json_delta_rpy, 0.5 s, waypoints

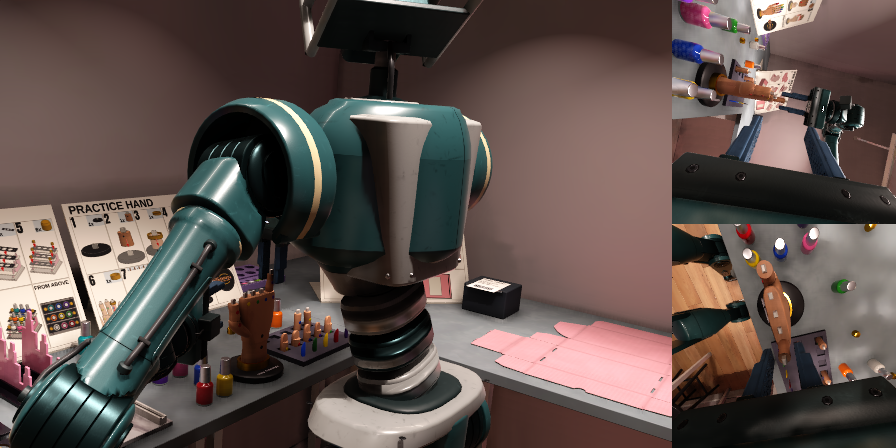R 350 -155 188, 0 0 -100, 100 0 0, 28. L 291 43 183, 38 -93 0, 0 0 100, 56. Base. Camera -479 772 527, 58 -79 -18, -79 -60 7

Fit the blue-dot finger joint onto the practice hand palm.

{"right": {"position": {"x": 17.3, "y": -30.1, "z": 33.1}, "grip": 0.29}, "left": {"position": {"x": -0.2, "y": -0.2, "z": 0.2}}}
